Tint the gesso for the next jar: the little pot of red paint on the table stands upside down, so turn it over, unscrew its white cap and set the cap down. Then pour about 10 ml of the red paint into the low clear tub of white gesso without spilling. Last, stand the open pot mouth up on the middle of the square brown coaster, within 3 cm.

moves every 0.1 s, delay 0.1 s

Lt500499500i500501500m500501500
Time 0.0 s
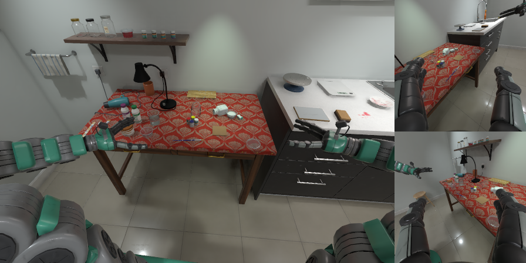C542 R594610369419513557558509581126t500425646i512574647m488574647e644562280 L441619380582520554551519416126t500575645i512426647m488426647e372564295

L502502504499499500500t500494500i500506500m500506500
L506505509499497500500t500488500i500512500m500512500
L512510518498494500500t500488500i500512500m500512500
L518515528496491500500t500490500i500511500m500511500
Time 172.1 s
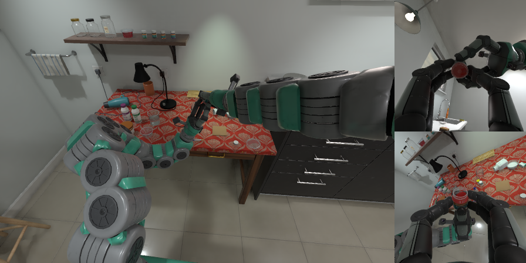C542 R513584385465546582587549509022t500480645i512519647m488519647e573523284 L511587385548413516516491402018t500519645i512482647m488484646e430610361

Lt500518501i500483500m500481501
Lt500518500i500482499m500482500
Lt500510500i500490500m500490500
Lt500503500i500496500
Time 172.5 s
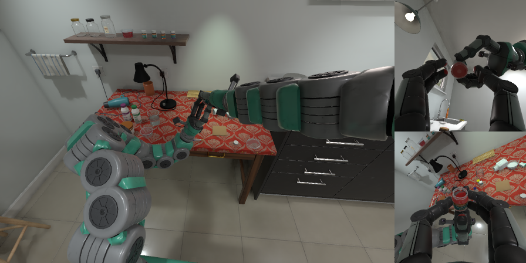C542 R513584385465546582586549509022t500480645i512518646m488519647e573523284 L512587385548413516516491402053t500536645i512466647m488466647e430610361

hold
Li500501500
hold
hold
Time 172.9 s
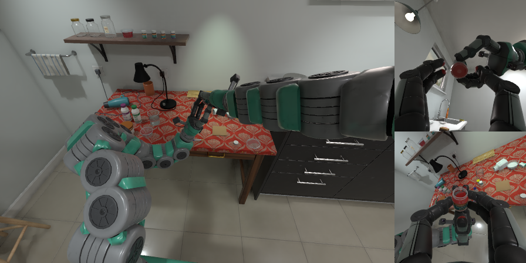C542 R513584385465546582586549509022t500480645i512518646m488519647e573523284 L511587385548413516516491402056t500537645i512464647m488464647e430610361

hold
L499503500
L496508499
L491514498
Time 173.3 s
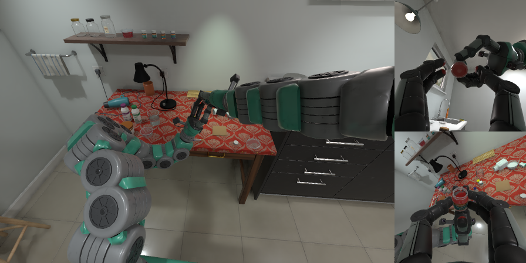C542 R513584385465546582586549509022t500480645i512518646m488519647e573523284 L511588385548413516516491402055t500537645i512464647m488464647e430610361

L486522497499500501500e486517497
R502499502 L481526500496499503500e476519491
R506499505501501498500 L476524505492497507500e463512485
R511499511501502495500 L471519509490496510500e455501481
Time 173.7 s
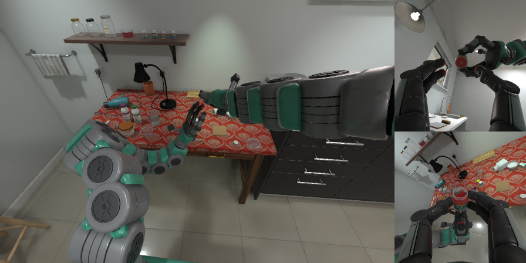C542 R513583385465546582587549509022t500480645i512518646m488519647e573523284 L505597385550416520518487402055t500537645i512464647m488464647e424617360

R518498518502503492500 L471515511489496511500e453493478
R524501525503504491500 L471513513488496512500e455488476
R527510530503504491500 L472514514487496512500e457485473
R528519535503504490500 L472514513487496512500e460485470
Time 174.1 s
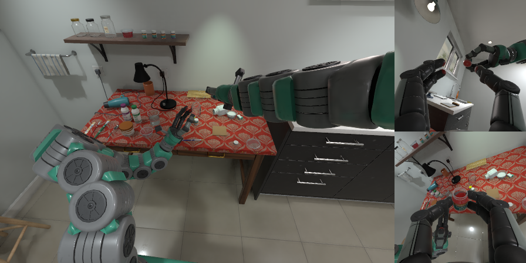C542 R522583394474547584592539507022t500480645i512518646m488519647e569520286 L493604390560429536527475407055t500537645i512464647m488464647e406616351

R528526538503504490500 L472513513488496512500e463484468
R526528538503504491500 L475511512489496511500
R526530539503504492500 L481508509491497509500
R526529539503504492500 L488505506494499506500
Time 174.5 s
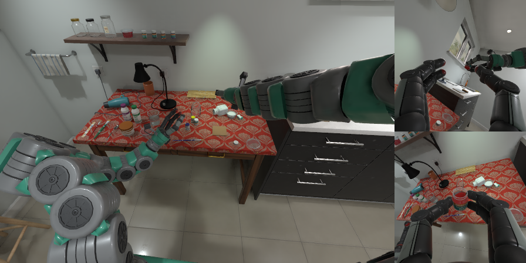C542 R534594410484547587596526504022t500480645i512518646m488519647e574528301 L482610396566445551537465414055t500537645i512464647m488464647e391611340

R526530539503504492500 L494502503
R525531538503504492500 L499501501499500501500
R523532538503503492500
R522532538502503493500
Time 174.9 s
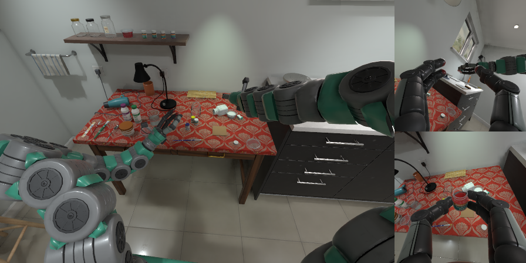C542 R545606426492545589599515501022t500480645i512518646m488519647e579541317 L480610397568450554539463416055t500537645i512464647m488464647e388608336

R521532538502503494500
R518534537502503495500
R518534536502503495500
R516534536502502496500
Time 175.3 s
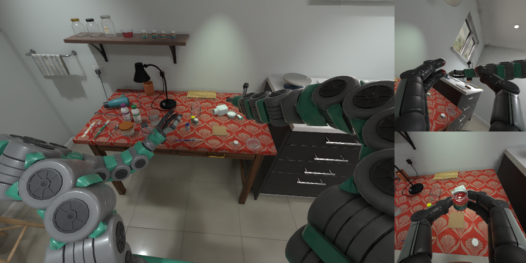C542 R553619442499543590600507498022t500480645i512518646m488519647e581553331 L480610397568450554539463416055t500537645i512464647m488464647e388608336

R515535535502502497500
R514536535
R512537534501501498500e487534529
R511537534501501498500e482530530
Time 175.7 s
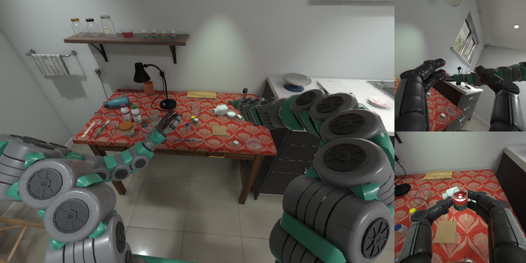C542 R560634457501542591600504497022t500480645i512518646m488519647e579568343 L480610397568450554539463416055t500537645i512464647m488464647e388608336

R511536534501501498500e479531530
R509534531501501499500e478533527
R510530527501502499500e480529524
R508524522e484521522
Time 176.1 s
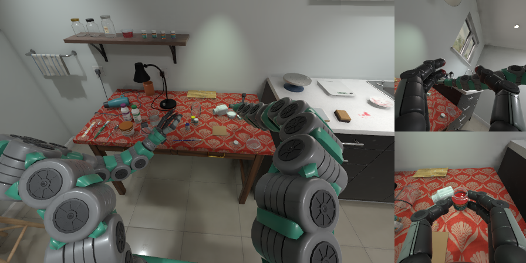C542 R565647471503541591600502496022t500480645i512518646m488519647e571581355 L480610397568450554539463416055t500537645i512464647m488464647e388608336

R505518515501501499500
R504512509
R502505504
hold
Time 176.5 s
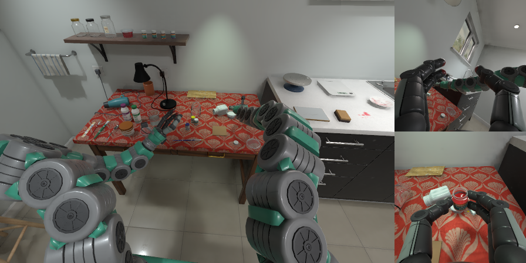C542 R567654477504540591600500495022t500480645i512518646m488519647e567587362 L480610397568450554539463416055t500537645i512464647m488464647e388608336

hold
R500501500
hold
hold
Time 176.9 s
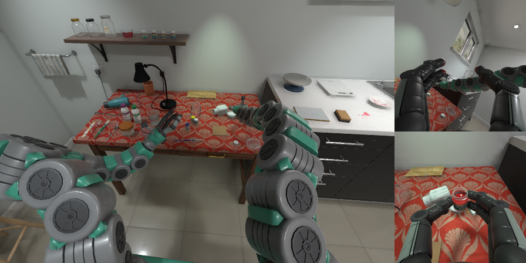C542 R567654477504540591600500495022t500480645i512518646m488519647e566588363 L480610397568450553539463416055t500537645i512464647m488464647e388608336

hold
hold
hold
hold
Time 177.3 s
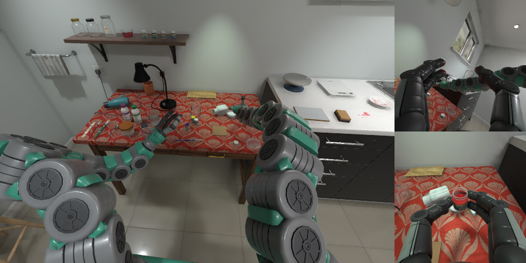C542 R567654477504540591600500495022t500480645i512518646m488519647e566588363 L480610397568450553539463416055t500537645i512464647m488464647e388608336

hold
hold
hold
hold
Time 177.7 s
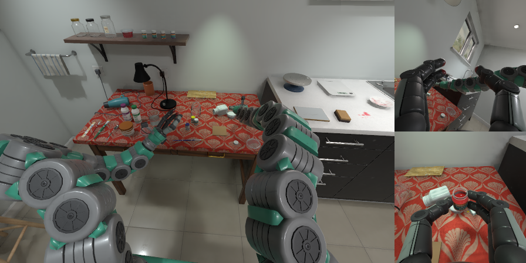C542 R567654477504540591600500495022t500480645i512518646m488519647e566588363 L480610397568450553539463416055t500537645i512464647m488464647e388608336

hold
hold
hold
hold
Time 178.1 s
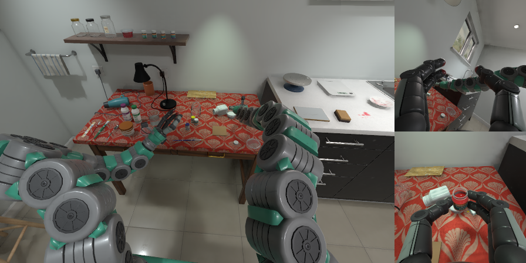C542 R567654477504540591600500495022t500480645i512518646m488519647e566588363 L480610397568450553539463416055t500537645i512464647m488464647e388608336

hold
hold
hold
hold
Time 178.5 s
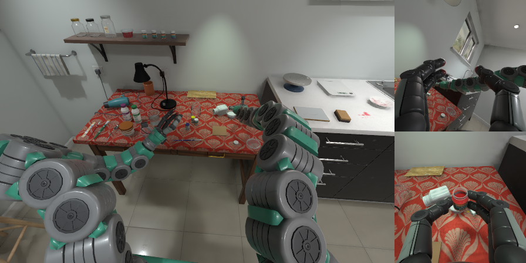C542 R567654477504540591600500495022t500480645i512518646m488519647e566588363 L480610397568450553539463416055t500537645i512464647m488464647e388608336

hold
hold
hold
hold
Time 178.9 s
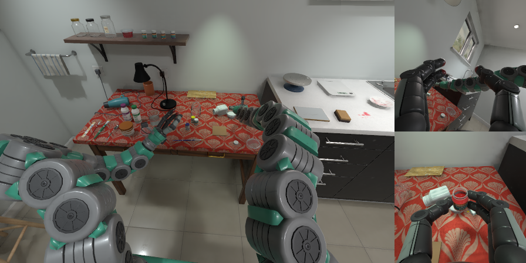C542 R567654477504540591600500495022t500480645i512518646m488519647e566588363 L480610397568450553539463416055t500537645i512464647m488464647e388608336

hold
hold
hold
hold
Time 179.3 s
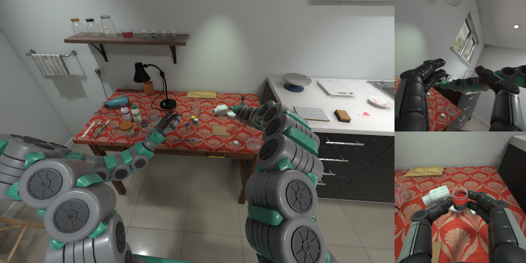C542 R567654477504540591600500495022t500480645i512518646m488519647e566588363 L480610397568450553539463416055t500537645i512464647m488464647e388608336

hold
hold
hold
hold
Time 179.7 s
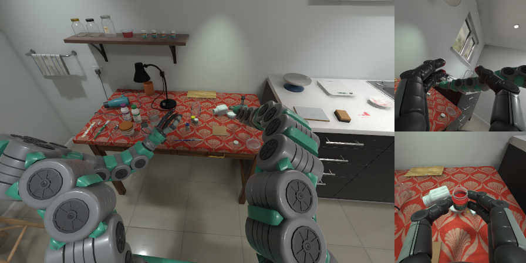C542 R567654477504540591600500495022t500480645i512518646m488519647e566588363 L480610397568450553539463416055t500537645i512464647m488464647e388608336

hold
hold
hold
hold
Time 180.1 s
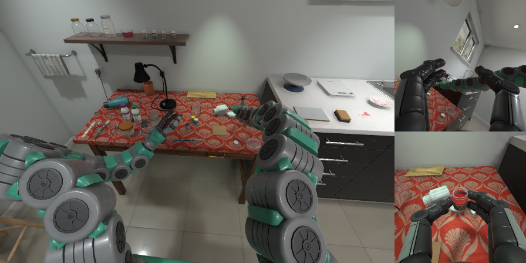C542 R567654477504540591600500495022t500480645i512518646m488519647e566588363 L480610397568450553539463416055t500537645i512464647m488464647e388608336

hold
hold
hold
hold
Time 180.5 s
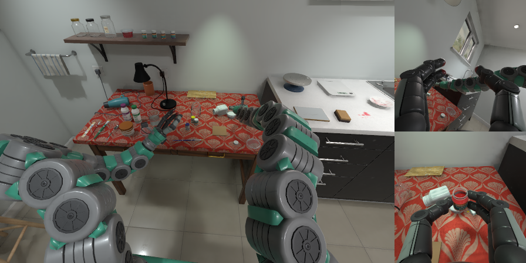C542 R567654477504540591600500495022t500480645i512518646m488519647e566588363 L480610397568450553539463416055t500537645i512464647m488464647e388608336

hold
hold
hold
hold
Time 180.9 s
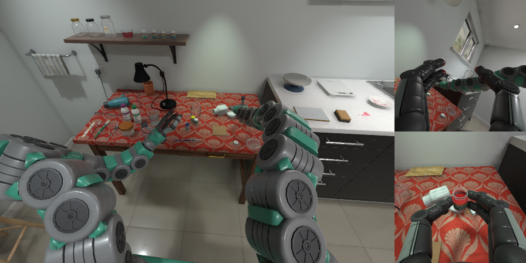C542 R567654477504540591600500495022t500480645i512518646m488519647e566588363 L480610397568450553539463416055t500537645i512464647m488464647e388608336

hold
hold
hold
hold
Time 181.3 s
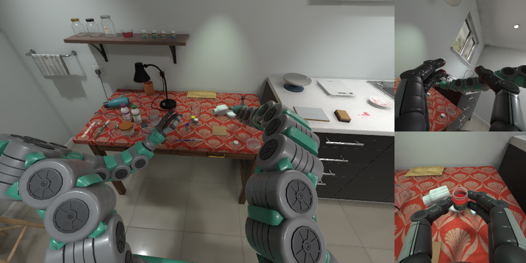C542 R567654477504540591600500495022t500480645i512518646m488519647e566588363 L480610397568450553539463416055t500537645i512464647m488464647e388608336

hold
hold
hold
hold
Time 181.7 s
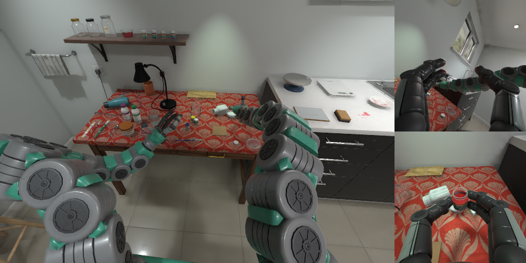C542 R567654477504540591600500495022t500480645i512518646m488519647e566588363 L480610397568450553539463416055t500537645i512464647m488464647e388607336

hold
hold
hold
hold
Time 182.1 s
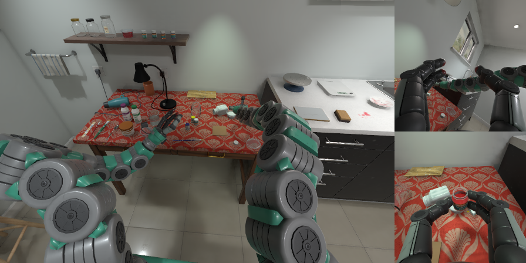C542 R567654477504540591600500495022t500480645i512518646m488519647e566588363 L480610397568450553539463416055t500537645i512464647m488464647e388608336

hold
hold
hold
hold
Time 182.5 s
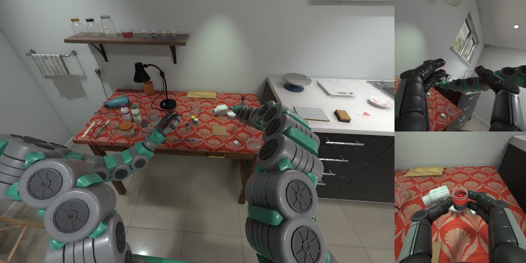C542 R567654477504540591600500495022t500480645i512518646m488519647e566588363 L480610397568450553539463416055t500537645i512464647m488464647e388608336

hold
hold
hold
hold
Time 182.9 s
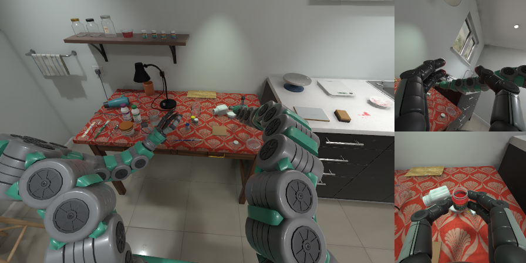C542 R567654477504540591600500495022t500480645i512518646m488519647e566588363 L480610397568450553539463416055t500537645i512464647m488464647e388608336

hold
hold
hold
hold
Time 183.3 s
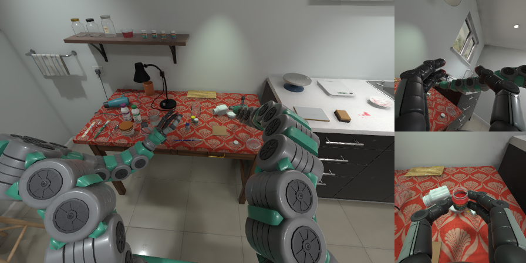C542 R567654477504540591600500495022t500480645i512518646m488519647e566588363 L480610397568450553539463416055t500537645i512464647m488464647e388607336

hold
hold
hold
R500502504500499496500
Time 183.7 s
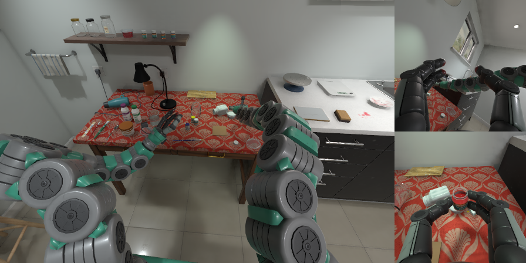C542 R567654477504540591600500495022t500480645i512518646m488519647e566588363 L480610397568450553539463416055t500537645i512464647m488464647e388608336

R501504509501497492500
R503506514502496488500
R504507516502495485500
R503507517502494484500
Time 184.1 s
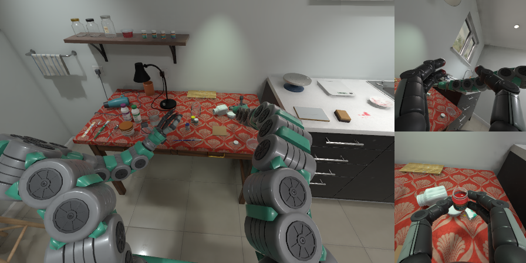C542 R567656481505539592599487500022t500480645i512518646m488519647e564590366 L480610397568450554539463416055t500537645i512464647m488464647e388608336

R504506518502494484500
R503507518502495483500
R503507517503495483500
R502508517503494484500
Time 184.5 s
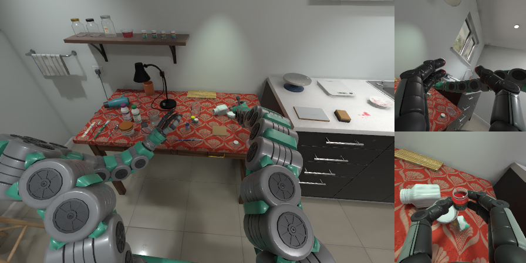C542 R569659489506535593593464507022t500480645i512518646m488519647e561597372 L480610397568450554539463416055t500537645i512464647m488464647e388608336

R503507516502494484500
R503504512502495484500
R501504507501495484500
R502504503500495483500
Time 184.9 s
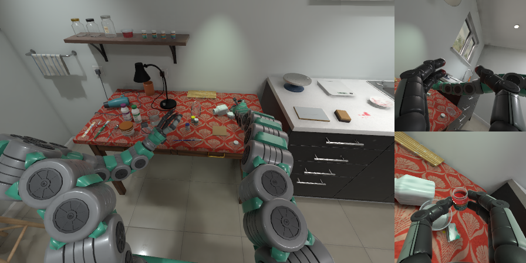C542 R570661495506532595581443514022t500480645i512518646m488519647e559604376 L480610397568450554539463416055t500537645i512464647m488464647e388608336

R501502501500495483500
R501501500500495484500
R502501500499495484500
R502501500499495484500
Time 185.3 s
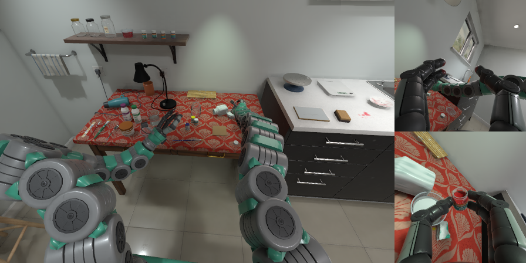C542 R570663495506531595564426520022t500480645i512518646m488519647e558607376 L480610397568450553539463416055t500537645i512464647m488464647e388607336

R501501500499495485500
R500501500500496487500
R499501501500497489500
R500502500499497490500
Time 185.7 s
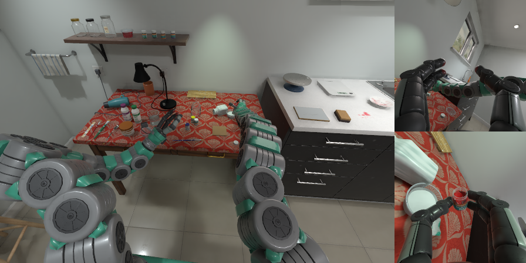C542 R571663495506531595546415525022t500480645i512518646m488519647e558608376 L480610397568450553539463416055t500537645i512464647m488464647e388607336

R501502500499497490500
R500501500500497490500
R499501500500497490500
R500500501499497490500
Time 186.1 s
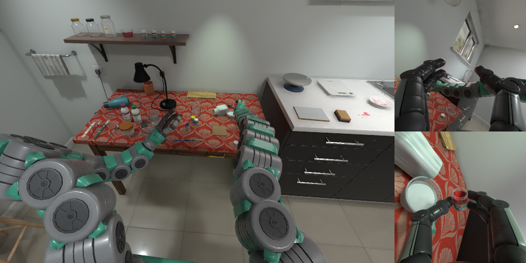C542 R571663495506531595532409527022t500480645i512518646m488519647e557610376 L480610397568450553539463416055t500537645i512464647m488464647e388607336

R500500501499497491500
R500500500500497492500
R499500500500497493500
R500500500500498493500e496504499
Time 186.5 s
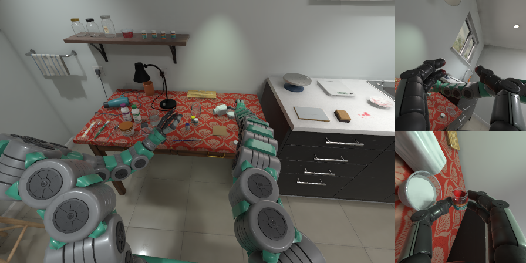C542 R571664495506531595519406529022t500480645i512518646m488519647e556610375 L480610397568450553539463416055t500537645i512464647m488464647e388607336

R500500500500498493500e496505499
R500500500499498493500e497504499
R500501500499498493500e498502500
R498500500500498493500e497502500
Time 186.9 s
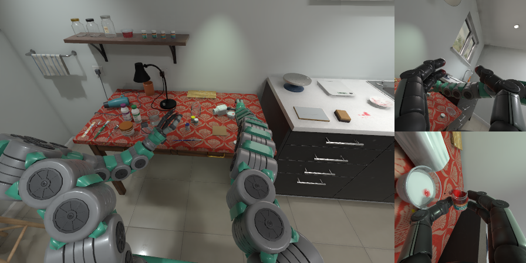C542 R571663496506531595508405531022t500480645i512518646m488519647e555612375 L480610397568450553539463416055t500537645i512464647m488464647e388607336

R499500500500498494500e498502500
hold
hold
hold
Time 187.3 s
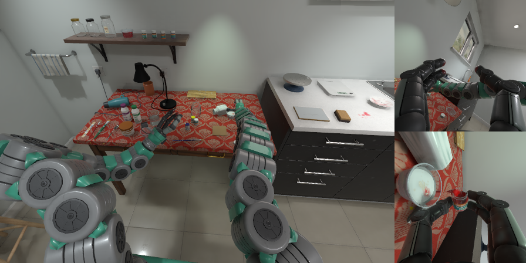C542 R571664496506531595501405531022t500480645i512518646m488519647e555612375 L480610397568450553539463416055t500537645i512464647m488464647e388607336

R500500500
hold
hold
hold
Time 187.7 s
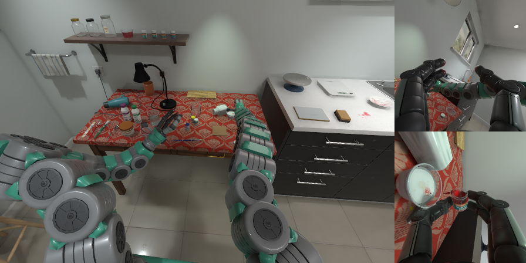C542 R571664496506531595501405531022t500480645i512518646m488519647e555612375 L480610397568450553539463416055t500537645i512464647m488464647e388607336

hold
hold
hold
hold
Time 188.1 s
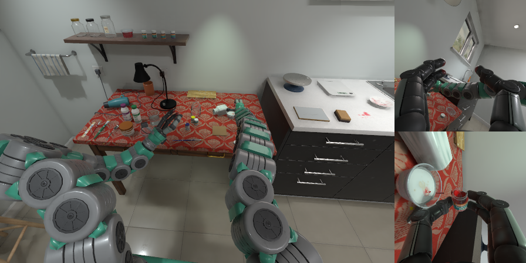C542 R571664496506531595501405531022t500480645i512518646m488519647e555612375 L480610397568450553539463416055t500537645i512464647m488464647e388607336

hold
hold
hold
hold
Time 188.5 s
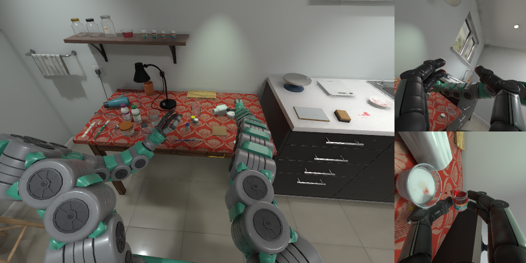C542 R571664496506531595501405531022t500480645i512518646m488519647e555612375 L480610397568450553539463416055t500537645i512464647m488464647e388607336

hold
hold
hold
hold
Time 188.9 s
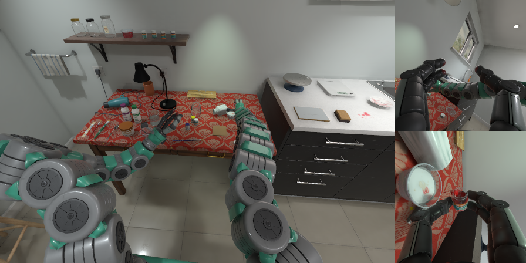C542 R571664496506531595501405531022t500480645i512518646m488519647e555612375 L480610397568450553539463416055t500537645i512464647m488464647e388607336

hold
hold
hold
hold
